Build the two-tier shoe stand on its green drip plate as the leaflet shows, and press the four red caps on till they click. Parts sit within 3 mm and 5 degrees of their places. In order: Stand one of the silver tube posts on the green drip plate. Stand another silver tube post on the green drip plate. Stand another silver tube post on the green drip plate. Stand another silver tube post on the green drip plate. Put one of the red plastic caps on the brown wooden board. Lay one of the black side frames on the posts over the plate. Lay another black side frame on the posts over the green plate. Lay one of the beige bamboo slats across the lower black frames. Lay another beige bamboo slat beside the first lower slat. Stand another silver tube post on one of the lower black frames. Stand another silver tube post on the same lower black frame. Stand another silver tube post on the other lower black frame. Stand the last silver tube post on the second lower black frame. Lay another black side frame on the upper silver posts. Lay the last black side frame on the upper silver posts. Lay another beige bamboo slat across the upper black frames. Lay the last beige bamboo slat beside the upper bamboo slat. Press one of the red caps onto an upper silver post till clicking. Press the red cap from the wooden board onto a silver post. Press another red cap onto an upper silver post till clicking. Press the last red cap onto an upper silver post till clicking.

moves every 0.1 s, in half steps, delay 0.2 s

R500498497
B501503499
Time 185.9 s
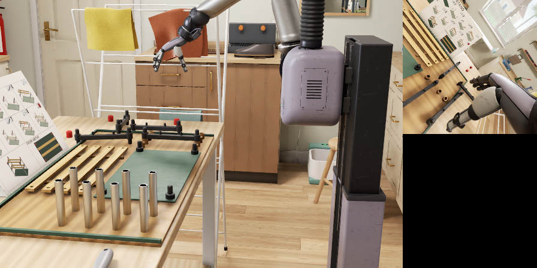C516 R474576715500600500400500508081t513490603i518589604m503589605r489590602e557500685

B505512498
B511524496
B517536493
B521546491
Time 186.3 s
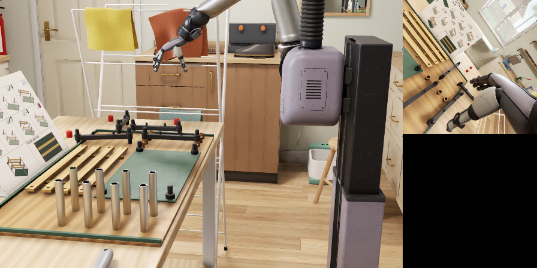C516 R473576713499600499400499508081t513490603i518589604m503589605r489590602e555500681

B524554490
B527559489
B528561488
B528561488
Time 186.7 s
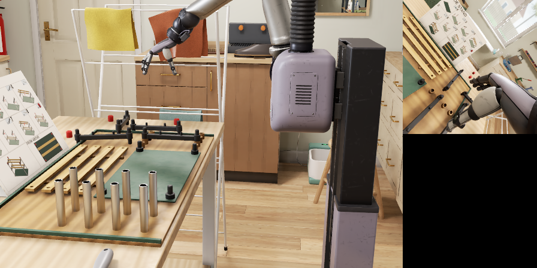C516 R463576695500600500401500511081t513490603i518589604m503589605r489590602e545500662

B527559489
B525554490
B521546491
B516536493
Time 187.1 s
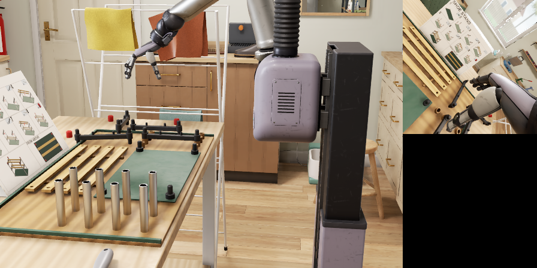C516 R452576675500600500401500514081t513490603i518589604m503589605r489590602e532500640

B511525495
B506512497
hold
hold
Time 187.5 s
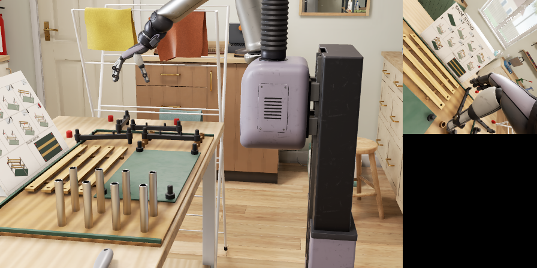C516 R446576667500600500401500516081t513490603i518589604m503589605r489590602e527500631

hold
hold
hold
hold
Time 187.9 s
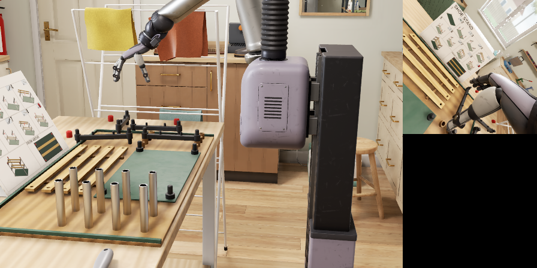C516 R447576668500600500401500516081t513490603i518589604m503589605r489590602e526500631

Rr500497501
Ri501500500m501500500r500480499
Ri502500500r501451484
Rm502500500r502450462
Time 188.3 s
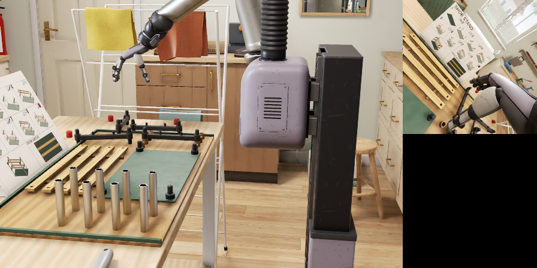C516 R447576668500600500401500516081t513490603i518589604m503589605r489587603e526500631

Rr502469458
hold
Rr500500488
Rr500501495
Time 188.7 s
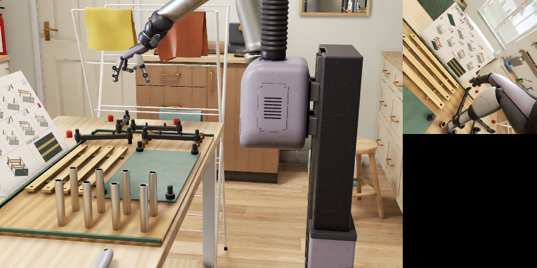C516 R447576667500600500401500516081t513490603i520589604m505589605r491533563e526500631

hold
R496502490501496499500
R486510472503490494500e487504501
R471522448505482487500e475508499
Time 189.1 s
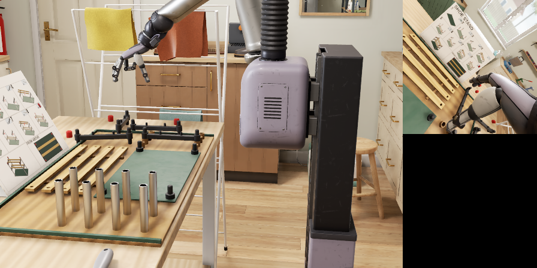C516 R447576667500600500401500516081t513489603i520589604m505589605r491534556e526500631

R457534420506472483500e462512500
R447546391509464481500e449518498
R441554364511456479500e441524497
R438560340511450479500e434530495
